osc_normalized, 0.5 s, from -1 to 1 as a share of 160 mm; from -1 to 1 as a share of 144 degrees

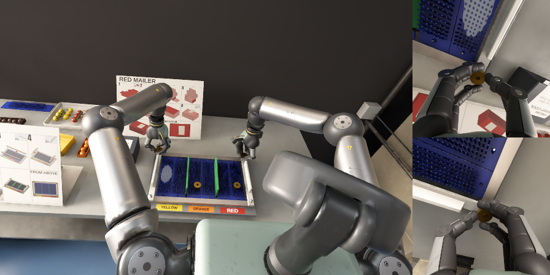R 628 -85 48, -1 -1 -100, 90 43 -2, 21, tips 0 -14 142, 23 2 140, 0 25 148, -23 2 140. L 628 316 47, -3 0 -100, -34 94 1, 22, tips 0 14 142, 23 -4 140, 0 -25 147, -23 -3 140. Base. Camera -81 181 806, 73 -8 -68, 0 -99 11

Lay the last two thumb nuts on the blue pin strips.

[0.016, -0.016, 0.008, 0.002, -0.002, 0.426, 0.90, 0.000, -0.081, 0.057, 0.000, 0.037, 0.023, 0.000, 0.055, 0.030, 0.000, 0.041, 0.022, -0.010, -0.018, 0.005, 0.010, -0.006, 0.427, 0.89, 0.000, 0.090, 0.075, 0.000, -0.040, 0.024, 0.000, -0.042, 0.026, 0.000, -0.035, 0.022, 0.000, 0.000, 0.000]
